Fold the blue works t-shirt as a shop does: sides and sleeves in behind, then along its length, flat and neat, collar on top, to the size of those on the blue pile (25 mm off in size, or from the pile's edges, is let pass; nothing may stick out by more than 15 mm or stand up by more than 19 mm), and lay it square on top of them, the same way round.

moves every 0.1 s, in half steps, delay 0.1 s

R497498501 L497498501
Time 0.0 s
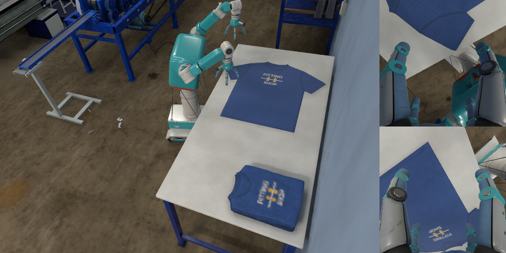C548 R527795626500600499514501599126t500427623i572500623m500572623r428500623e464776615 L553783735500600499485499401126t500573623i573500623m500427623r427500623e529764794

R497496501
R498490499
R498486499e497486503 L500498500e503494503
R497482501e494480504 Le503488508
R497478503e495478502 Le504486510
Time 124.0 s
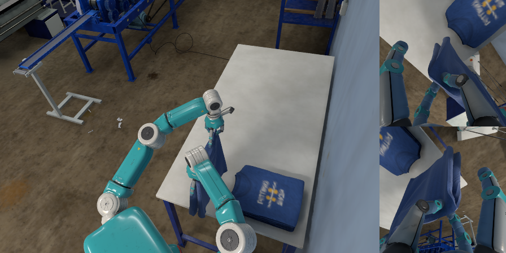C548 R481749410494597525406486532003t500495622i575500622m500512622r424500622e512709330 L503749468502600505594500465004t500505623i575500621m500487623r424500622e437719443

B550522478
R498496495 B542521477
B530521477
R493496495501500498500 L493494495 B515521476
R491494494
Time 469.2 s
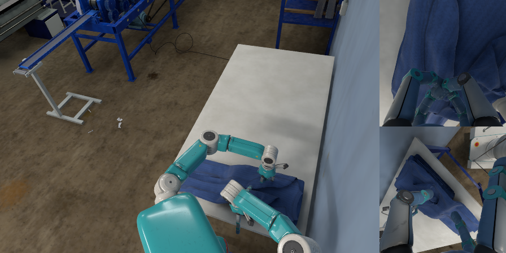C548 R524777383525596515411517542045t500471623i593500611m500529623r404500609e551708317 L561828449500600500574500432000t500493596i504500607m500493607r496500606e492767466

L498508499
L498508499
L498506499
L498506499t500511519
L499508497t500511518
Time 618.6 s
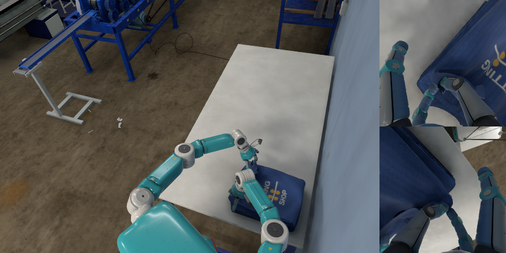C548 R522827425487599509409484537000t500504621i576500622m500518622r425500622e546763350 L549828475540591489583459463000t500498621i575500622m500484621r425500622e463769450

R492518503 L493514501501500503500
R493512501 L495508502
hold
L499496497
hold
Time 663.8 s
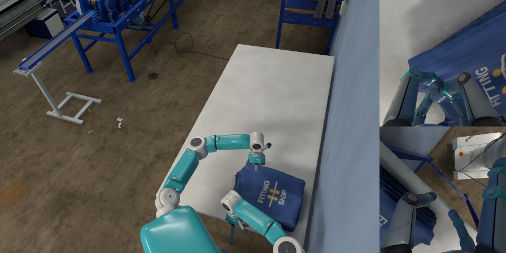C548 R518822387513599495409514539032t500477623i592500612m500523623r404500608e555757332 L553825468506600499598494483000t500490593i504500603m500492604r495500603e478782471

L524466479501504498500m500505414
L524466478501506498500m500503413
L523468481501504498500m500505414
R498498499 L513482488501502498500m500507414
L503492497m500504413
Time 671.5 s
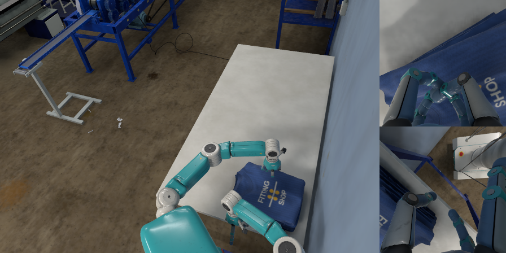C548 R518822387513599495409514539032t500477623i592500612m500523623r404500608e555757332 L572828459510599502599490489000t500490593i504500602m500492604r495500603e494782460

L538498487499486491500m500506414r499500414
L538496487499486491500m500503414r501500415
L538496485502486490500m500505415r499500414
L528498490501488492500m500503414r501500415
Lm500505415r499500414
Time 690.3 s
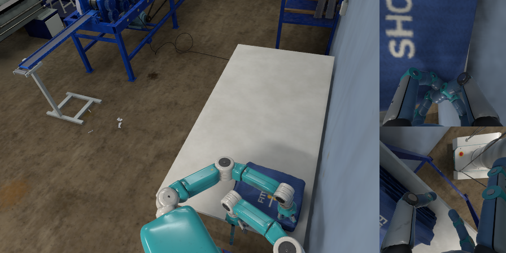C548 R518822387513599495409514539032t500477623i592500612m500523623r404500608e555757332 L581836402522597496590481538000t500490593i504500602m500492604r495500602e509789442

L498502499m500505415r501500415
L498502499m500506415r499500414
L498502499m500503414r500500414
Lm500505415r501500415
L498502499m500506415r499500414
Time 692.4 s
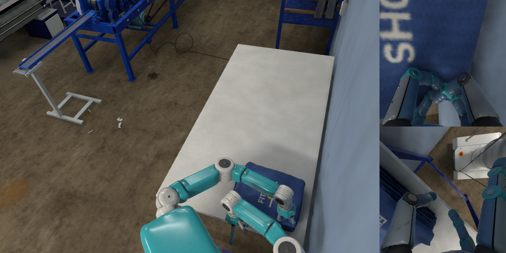C548 R518822387513599495409514539032t500477623i592500612m500523623r404500608e555757332 L581840402522597496590481538000t500490593i504500602m500492603r495500602e508791442

Lm500486414r482500414
L500496500m500487414r483500414
L498486499m500487413
L498474499m500486414r482500414
L498468499i514500416m500486413r492500412
L498466499i503500416m500497413r499500414
R498498499 L501468498i499500417m500505413r503500414
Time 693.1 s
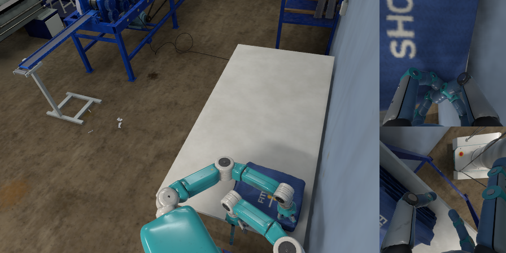C548 R518822387513599495409514539032t500477623i592500612m500523623r404500608e555757332 L581836402522597496590481539000t500490593i504500602m500492603r495500602e508789443

L501468498i498500418m500503414r499500414
L498468499m500505415r501500415
L498468499m500506415r502500415
L498468499m500503414r499500414
L498472499m500504414r500500414
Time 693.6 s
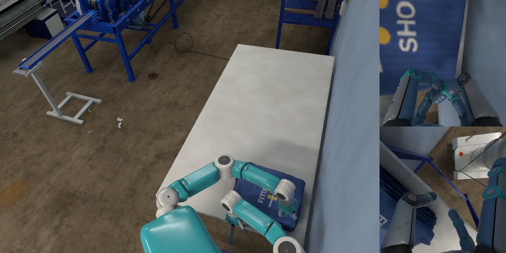C548 R518822387513599495409514539032t500477623i592500612m500523623r404500608e555757332 L581828402523597495590481538000t500490593i504500602m500492603r495500602e509785442

L498482499m500505415r501500415
Lm500507414r503500414
Lm500504414r499500414
Lm500505415r501500415
L497494501m500506415r502500415
L494482510502500501500m500503414r499500414
L492470520m500504414r500500414
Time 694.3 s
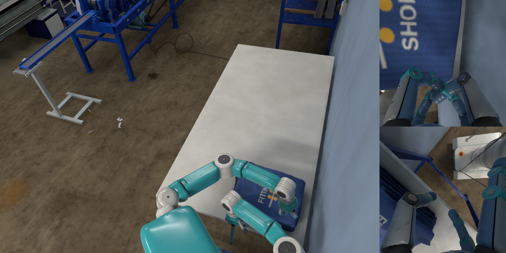C548 R518822387513599495409514539032t500477623i592500612m500523623r404500608e555757332 L581825402522597496590481539000t500490593i504500602m500492603r495500602e509783442

L490466524503500499500m500505415r501500415
L489466521504500500500m500507414r503500414
L489464521m500504414r499500414
L490464524504500502500m500505415r501500415
L487466531504500502500m500506415r502500415
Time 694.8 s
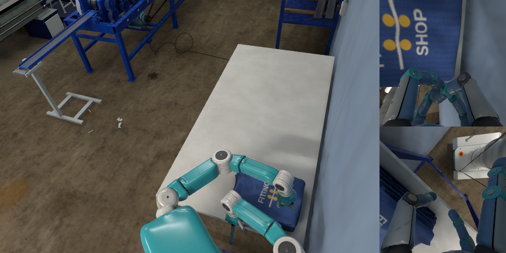C548 R518822387513599495409514539032t500477623i592500612m500523623r404500608e555757332 L579816408522597498590480538000t500490593i504500602m500492603r495500602e507778446

L485466537504500502500m500503414r499500414
L485464541504500500500i499500417m500504414r500500414
L485464541504500500500i500500417m500505415r501500415
L483466541506500502500m500507414r503500414
L483466541506500502500m500504414r499500414
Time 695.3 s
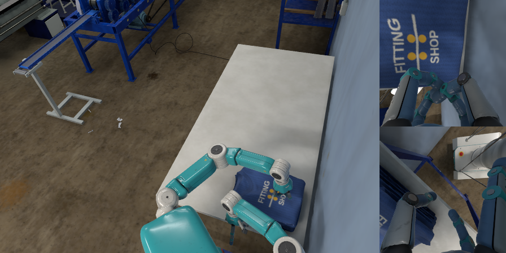C548 R518822387513599495409514539032t500477623i592500612m500523623r404500608e555757332 L576807418522598502590479537000t500490593i504500602m500492603r495500602e502773451

L485464541504498500500m500505415r501500415
L485464541504498500500m500506415r502500415
L483464541506500502500m500503414r499500414
L486464540506500502500m500504414r500500414
L485464541m500505415r501500415
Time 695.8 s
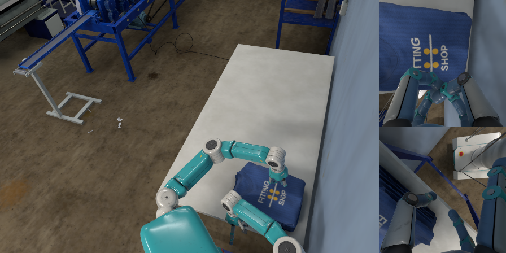C548 R518822387513599495409514539032t500477623i592500612m500523623r404500608e555757332 L572799430520598506590479537000t500490593i504500602m500492603r495500602e498768455

L483466541504500500500m500507414r503500414
L483466541506500500500m500504414r499500414
L486468535m500505415r501500415
L492480520502500501500i498500418m500506415r502500415
Lm500503414r499500414
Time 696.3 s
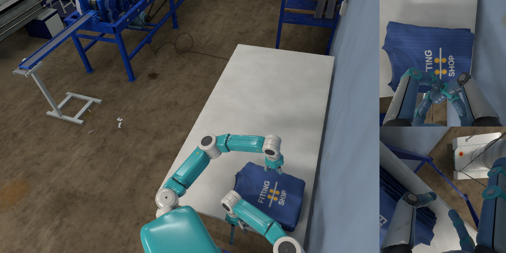C548 R518822387513599495409514539032t500477623i592500612m500523623r404500608e555757332 L568790441520597510591478536000t500490592i504500602m500492603r495500602e493763458

L498496499i500500417m500504414r500500414
Lt500511523m500505415r501500415
Lt500511522m500507414r503500414
Li496500419m500508416r504500416
Lt500512523i488500423m500516420r512500420
Lt500531534i477500444m500528441r526500441
Lt500551537i475500486m500530483r528500483
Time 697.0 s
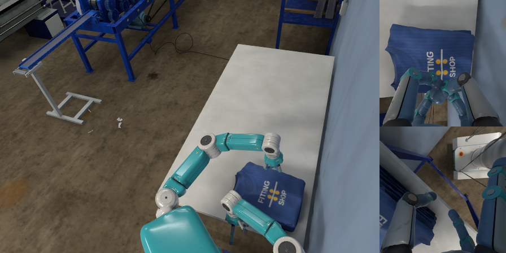C548 R518822387513599495409514539032t500477623i592500612m500523623r404500608e555757333 L567789442520597511591478536000t500492591i505500602m500492603r495500602e493763458

Lt500575533i510500520m500496518r495500518
Lt500578527i565500518m500442518r442500519
Lt500568520i565500509m500437508r440500510
Lt500529496r452500502
Lt500510497i523500494m500474494r471500494
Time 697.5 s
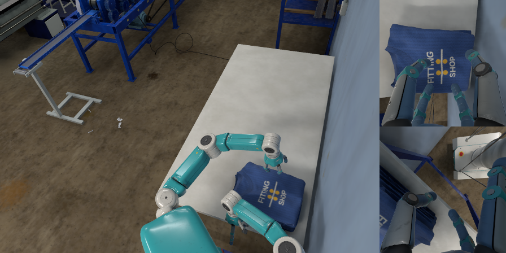C548 R518822387513599495409514539032t500477623i592500612m500523623r404500608e555757332 L567789442520598511591478536096t500563627i549500629m500453629r456500629e493763458

hold
L503498514t500503499
L508496533496500500500i502500499
L511496548493500501500
L513496553493500501500t500499500
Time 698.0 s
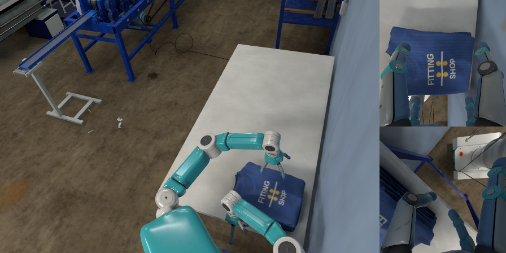C548 R518822387513599495409514539032t500477623i592500612m500523623r404500608e555757332 L568789446519598509591479536126t500573623i572500623m500428624r428500623e493763458

L514496551493500501500
L514496549493500501500
L514496549494500500500
L514496551494500500500
L514496551494500500500
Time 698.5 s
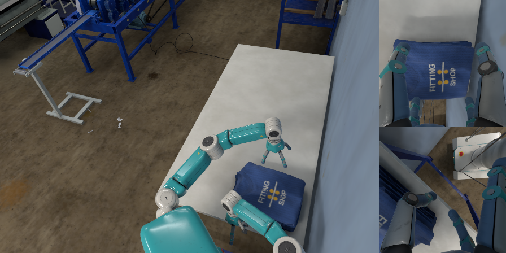C548 R518822387513599495409514539032t500477623i592500612m500523623r404500608e555757332 L572789460518598502591483538126t500572623i572500623m500428624r428500623e496762455

L514494551493500501500
L509496536496500500500
L503496514
hold
hold
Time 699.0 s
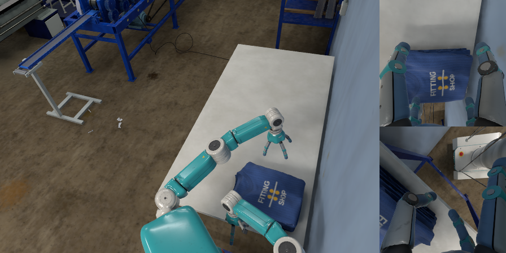C548 R518822387513599495409514539032t500477623i592500612m500523623r404500608e555757332 L575789470517598497591485538126t500572623i572500623m500428624r428500623e502759447

hold
R498494499 L498492499
R498482499e496478498 L496480498e500482496
R498466499e494460498 L496464498e501466492
R498452499e493448497 L496452498e504452484
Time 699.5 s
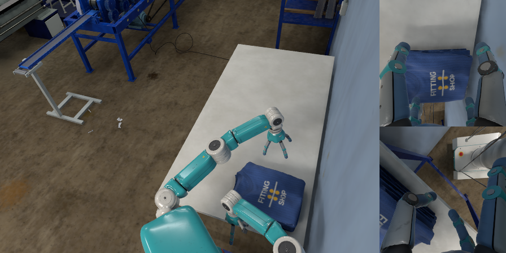C548 R518821387513599495409514539032t500477623i592500612m500523623r404500608e554755332 L575788471517598497591485538126t500572623i572500623m500428624r428500623e502758446

R499450497e493448495 L498450499e511448472
R501452498e495450496 L500450500e513450469
R498454499e494452498 L501452498e513450469
R498452499e494450498 L498454499e511452474
R498454499e494450498 L498454499e506454481
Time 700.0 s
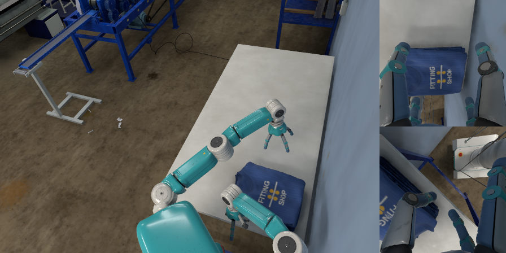C548 R518808387513599495409514539032t500477623i592500612m500523623r404500608e553741331 L575775470518598497591485538126t500572623i572500623m500428624r428500623e505744439

R498452499e494450498 L498452499e503454486
R498454499e494452498 L498452499e501454492
R498454499e494450498 L498454499e498458499
R498460499e494452500 L498460499e497460503
R498472499e496462500 L498468499e495468507
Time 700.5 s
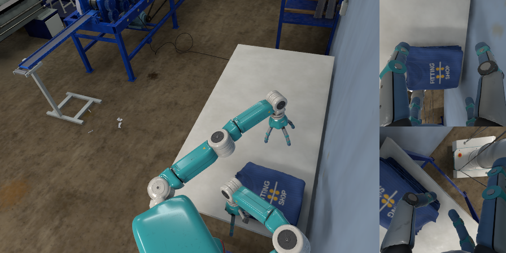C548 R518795387513599495409514539032t500477623i592500612m500523623r404500608e551727331 L575762470518598497591484538126t500572623i572500623m500428624r428500623e506731436

Re497480501 Le496486505
L498494499
hold
hold
hold
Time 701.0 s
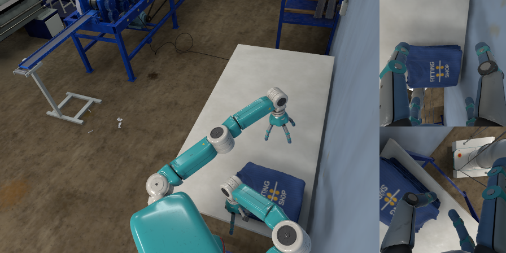C548 R518793387513599495409514539032t500477623i592500612m500523623r404500608e551721331 L575759470517598497591485538126t500572623i572500623m500428624r428500623e505727437

Rt500497500m500503500 Le495502507
R500496500t500488500m500511500
Rt500481500m500519500
Rt500476500m500525500
Rt500474500m500528500
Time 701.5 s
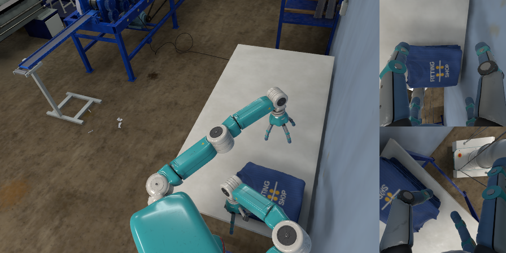C548 R518792387513599495409514539052t500466624i592500612m500532623r404500608e551721331 L575759470517598497591485538126t500572623i572500623m500428624r428500623e505727438

Rt500473499m500528499
Rt500480500m500525499
hold
Rt500493499
Rt500496499
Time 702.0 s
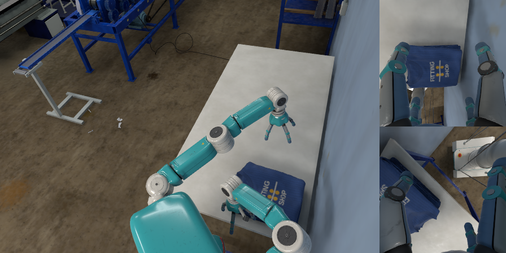C548 R518792387513599495409514539126t500431624i592500612m500571623r404500608e551721331 L575759470517598497591485538126t500572623i572500623m500428624r428500623e505727438

hold
hold
hold
hold
hold
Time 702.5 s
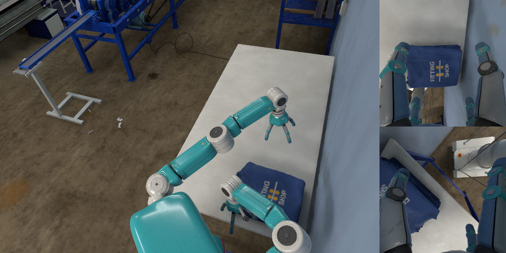C548 R518792387513599495409514539126t500427623i592500612m500573623r404500608e551721331 L575759470517598497591485538126t500572623i572500623m500428624r428500623e505727438

hold
hold
hold
hold
hold
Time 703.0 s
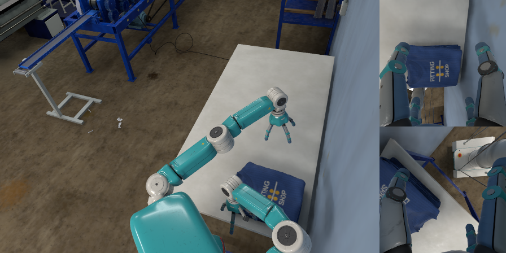C548 R518792387513599495409514539126t500427623i592500612m500573623r404500608e551721331 L575759470517598497591485538126t500572623i572500623m500428624r428500623e505727438

done
